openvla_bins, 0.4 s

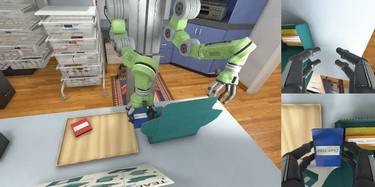R 0 107 653, -6 76 65, 97 -10 21, 64, tips 19 -40 146, 18 40 146, -18 39 146, -18 -40 146. L 389 29 712, -20 89 40, 96 10 25, 39, tips 18 27 147, 18 -27 146, -18 -28 146, -18 27 147. Base. Camera 1500, 5 -75 -65

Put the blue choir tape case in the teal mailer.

196 126 138 128 127 126 99 128 128 128 128 128 128 128 128 128 128 128 128 128 128 128 128 128 128 79 128 128 128 128 128 128 128 128 128 128 128 128 128 128 128
